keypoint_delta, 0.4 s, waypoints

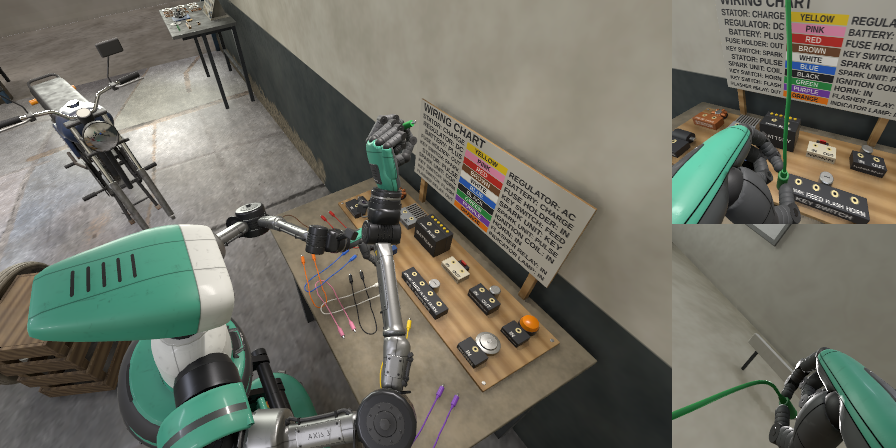R 109 357 608, 68 -45 58, -63 -77 14, 1, tips 18 35 106, 19 56 107, 6 45 63, -10 43 56, -22 42 51. L 74 780 620, 62 75 -24, -46 10 -88, 5, tips 17 -32 106, 18 -62 108, 6 -43 74, -10 -40 66, -21 -39 59. Base. Camera 984, -6 72 69, 100 8 0

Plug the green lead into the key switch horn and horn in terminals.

R500500500t501517492i504482486m500500500r500499500l500500500 L500499500503500505498501496t500497499i501506500m500500500r500500500l500500500
